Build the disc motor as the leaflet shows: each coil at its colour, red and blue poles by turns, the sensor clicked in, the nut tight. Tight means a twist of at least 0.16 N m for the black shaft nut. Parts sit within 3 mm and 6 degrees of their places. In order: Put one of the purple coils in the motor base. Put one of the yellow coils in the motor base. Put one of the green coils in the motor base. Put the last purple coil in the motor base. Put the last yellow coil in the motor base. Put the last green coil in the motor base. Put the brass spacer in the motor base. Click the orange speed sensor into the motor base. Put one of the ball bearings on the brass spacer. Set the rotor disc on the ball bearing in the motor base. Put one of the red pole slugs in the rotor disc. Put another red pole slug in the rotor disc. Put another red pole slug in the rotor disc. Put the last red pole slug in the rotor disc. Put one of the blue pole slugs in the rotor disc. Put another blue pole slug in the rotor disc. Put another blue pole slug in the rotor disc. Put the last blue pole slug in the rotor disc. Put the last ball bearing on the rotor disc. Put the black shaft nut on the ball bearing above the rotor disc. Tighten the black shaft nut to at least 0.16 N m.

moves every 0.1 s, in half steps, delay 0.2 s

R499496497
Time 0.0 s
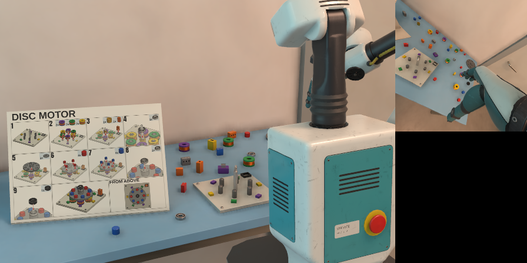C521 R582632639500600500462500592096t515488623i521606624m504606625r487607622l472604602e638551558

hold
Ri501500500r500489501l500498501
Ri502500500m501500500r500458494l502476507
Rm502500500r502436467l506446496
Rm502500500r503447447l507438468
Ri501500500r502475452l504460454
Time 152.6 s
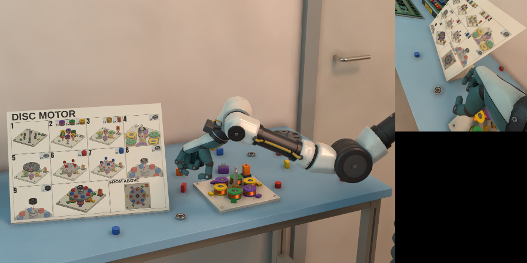C521 R493675619491598482415501553020t517522606i517571607m506544574r490540565l479539559e594653604

R489544481
R498536494
R503522500
hold
hold
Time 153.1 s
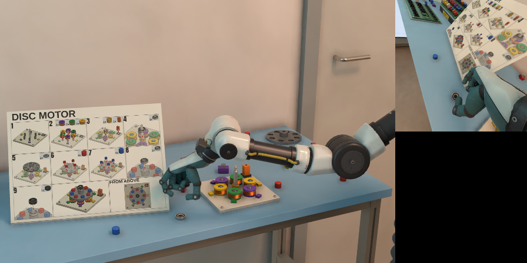C521 R486686610490597478411500545022t517521606i516573608m506544574r490540566l479539560e592651602

hold
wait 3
R502514499
R502532499
R502544499
R502544499
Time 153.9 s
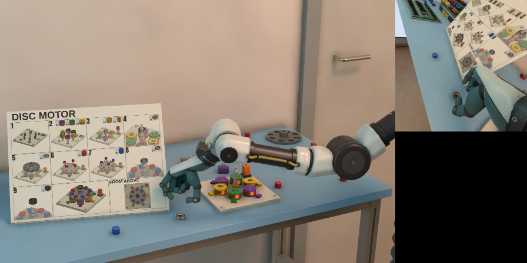C521 R486688610489597478411500545022t517521606i516573608m506544574r490540566l479539560e592651602

R503540498
R503530498
R504516499
hold
hold
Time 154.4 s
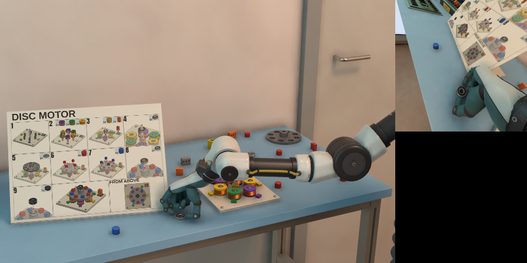C521 R486700610490597478411500545022t517521606i516573608m506544574r490540566l479539560e593652603

R502500499t500506500i501494500
Rt500505500i500499499
Rt500504499i501497499m500500499r500500499l500500499
Rt500505499i501496498m500500497r500500497l500500497
Rt500504499
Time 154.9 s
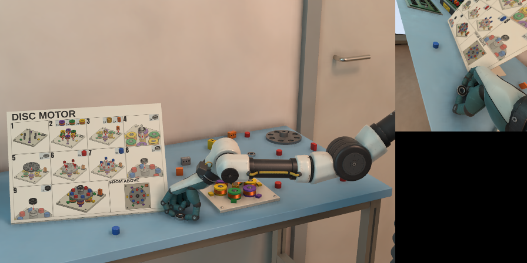C521 R486700610489597478411500545017t517525606i517570607m506544574r490540566l479539560e593652603

Rm500500497r500500497
Rt500503500i500497500m500500497r500500497l501501498
Ri500496500m500500497l501501498
R502496499r500500498l500500498
Rt500501499i500499499m500499500r500500499l500499500
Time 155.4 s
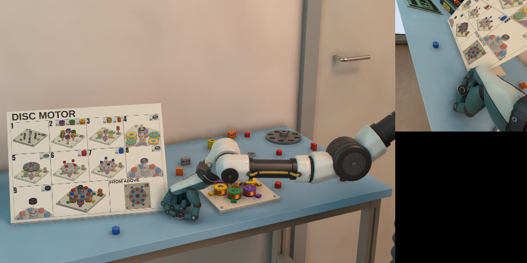C521 R486700610489597478411500545013t517528605i518567607m506544570r490540562l479540556e593652603

Rt500499499i500501499m500500502r500500501l500499501
Rt500497500i500503499r500500502
Rt500496500i500504500l500500501
hold
hold
Rt499499500
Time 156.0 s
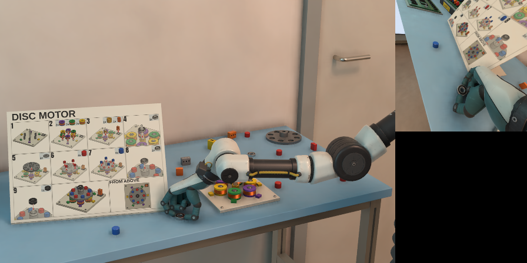C521 R486700610489597478411500545016t517525605i517569606m506544570r490540562l479539556e593652603

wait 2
R503480498t500499501
R503464498
R500448497t500499501m500500502r500500502l500500502
R500442497t500499501i499501501m500500503
R502448499t500499500m500500503r500500502
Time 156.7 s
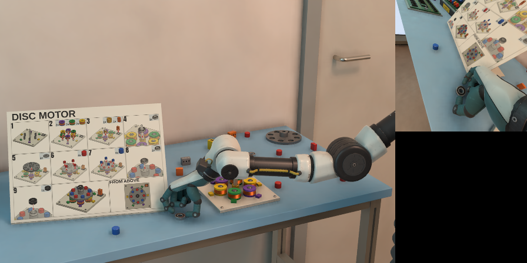C521 R486697610489597478411500545020t517523606i517571606m506544570r490540562l479539556e593653603

R503464498t500499500m500500502r500500502l501500502
R503480498t500499500i500501500
Ri500501500m500500501
R502496499
hold
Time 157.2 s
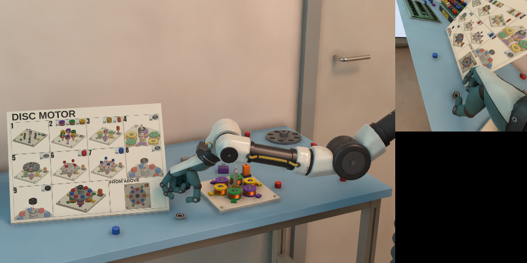C521 R486687610489597478411500545022t517522606i517572607m506544574r490540565l479539559e592651602

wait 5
R502514499
R502534499
R500544500
R500544500
R502538499
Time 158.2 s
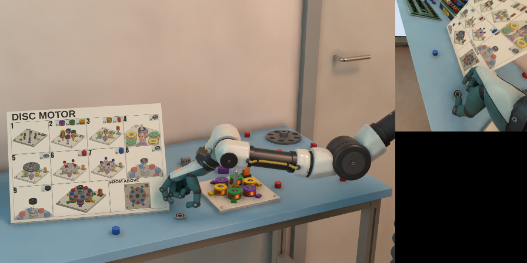C521 R486692610490597478411500545022t517521606i517573607m506544574r490540566l479539560e592652602

R502532499
R502516499
hold
hold
Rt500506500i500494500
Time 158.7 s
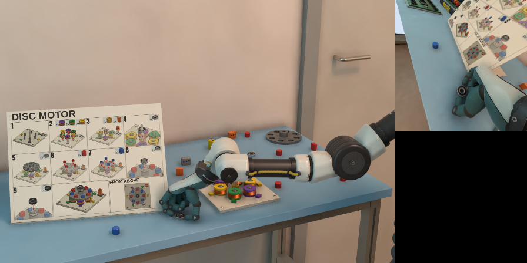C521 R485700611489597478411500545022t517521606i517573607m506544574r490540566l479539560e592652603

Ri500498500
Rt500503499i500497499m500500499r500501499l500500499
Rt500504499i501496498m500500497r500500497l500500497
hold
Rm500500497r500500497l501500497
Rt500504500i500497500m500500497r500500497l501501497
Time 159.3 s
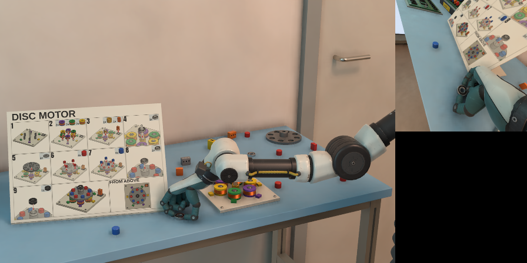C521 R485700611489597478411500545014t517527605i517568606m506544572r491540564l479539558e592652603

Rt500503500m500500497
Ri500498500m500500497r499500497l500500498
Ri500497499m500500497r499500497l500500498
Rt500503499m500500497l500500498
R503494498m500500497r500501498l500501498
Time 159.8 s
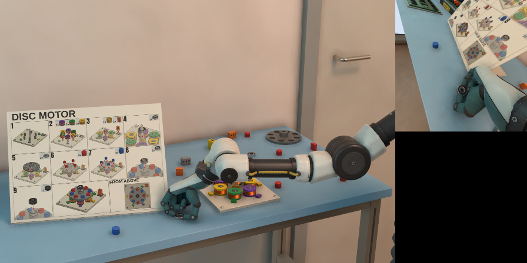C521 R485700611489597478411500545013t517528606i517567607m506544568r490540560l479540554e592652603

R504474499t501505499i501495499m500500497
R506448501t500503500i500497500m500501498l500501499
R514424509t500501500i500498500m500501500r500502500l500501500
R528416522m500500502r500501501l500500501
R548420542500492500500t500502499r500501502l500500502
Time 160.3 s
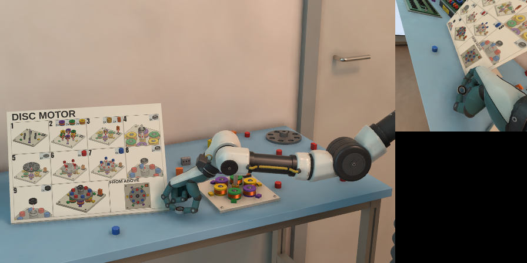C521 R486694611489597478411500545013t517528606i517567607m506544564r490541557l478541552e593652603

R564434557500484500500t500503499i500497499
R575452569500482500500l501500500
R580468573500482500500t501504499i501496499m500500499r500501499
R583474573500484500500t501505498m500501498r500501498l500500498
R580476573499484498500i501495498
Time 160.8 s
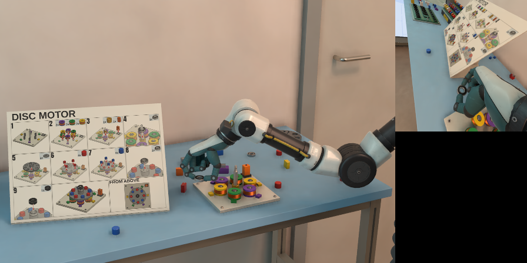C521 R501677625490597478407499536013t517528606i517567607m506544566r490542559l479541553e599660611

R574478568499482498500m500501498r499501498l500501498
R565482559500484500500t501506498
R557490548500488500500
R548500539
R529516523t500504499i500496499
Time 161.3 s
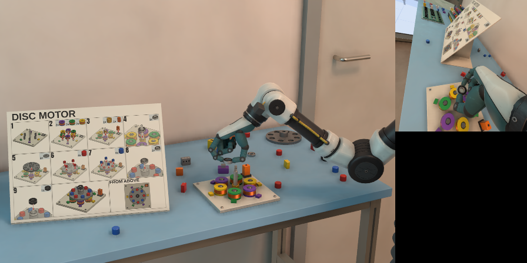C521 R520673643493597477402499522013t518528606i518566607m506545563r490543557l478542551e613668634

R510526507499498498500i500497499m500500501r500499500l500500501
R502518499t500503499i500498499m500499502r500499501l500499502
R500504497m500499503r500499502
Rm500499503r500499503l501499502
Rl501499502
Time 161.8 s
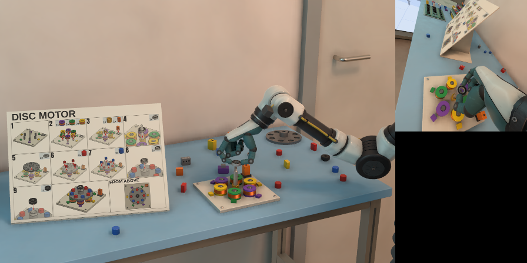C521 R525677647495597476402500520013t517528606i517566607m506545564r490542557l478541552e621669644

hold
hold
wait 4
R499496498499500496500
R499500498
R499502498499500498500
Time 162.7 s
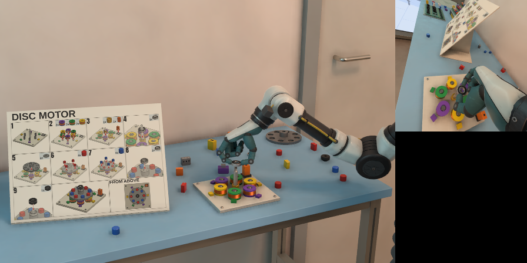C521 R525677647495597476402500520013t517528606i517567607m506544567r490542560l479540554e621669644

R502506499
R502506499
R502506499
R502506499
R502508499
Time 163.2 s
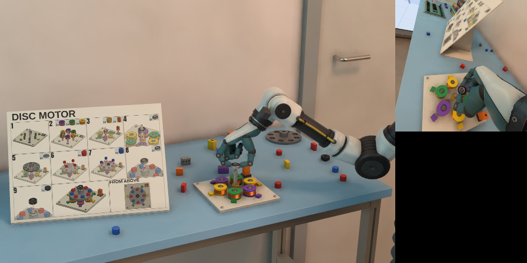C521 R525679647497597475402502520013t517528606i517567607m506544567r490542560l479540554e620669643

R503508498
R503506498
R502506499
R502506499
R500506497
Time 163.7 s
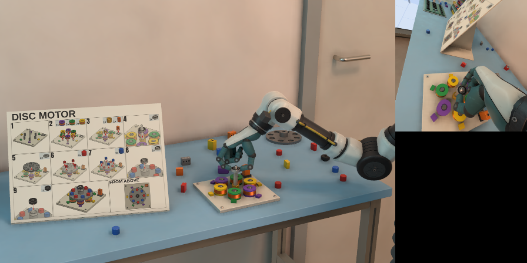C521 R525682647497597475402502520013t517528606i517567607m506544567r490542560l479540554e621670643

R500506497
R502508499
R502508499
R502506499
R502506499
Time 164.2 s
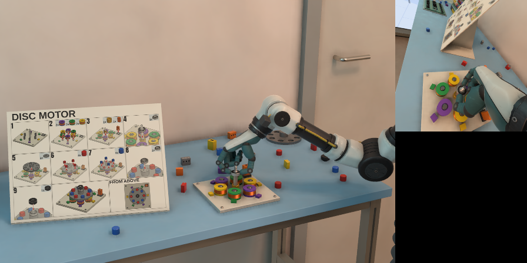C521 R525685647497597475402502520013t517528606i517567607m506544567r490542560l479540554e622670642

R502508499
R502508499
R502506499
R502506499
R502508499
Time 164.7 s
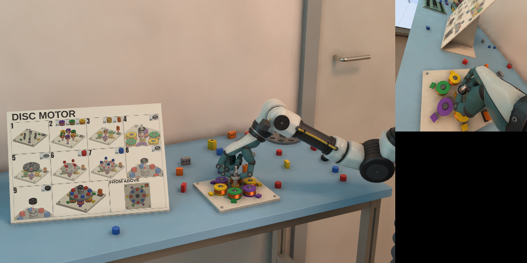C521 R525688647497597475402502520013t517528606i517567607m506544567r490542560l479540554e623671642

R502508499
R502508499
R502506499
R502506499
R502506499
